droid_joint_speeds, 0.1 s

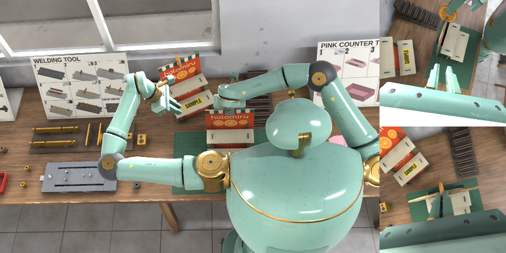R joints 136 -24 -111 83 -94 79 80, 400 176 250, 40 -1 -92, -2 -100 0, 3. L joints 91 91 -70 111 -88 105 -96, 377 368 283, 3 -55 -83, -100 -7 1, 16. Torso joints 312. Base. Camera -429 197 1507, 51 9 -86, 1 -100 -10

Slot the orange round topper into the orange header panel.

[-0.11, -0.01, 0.02, -0.01, -0.13, 0.05, 0.03, 1.00, -0.01, 0.00, -0.01, 0.00, 0.00, -0.01, 0.00, 0.86, 0.003, 0.000, 0.000, 0.00]
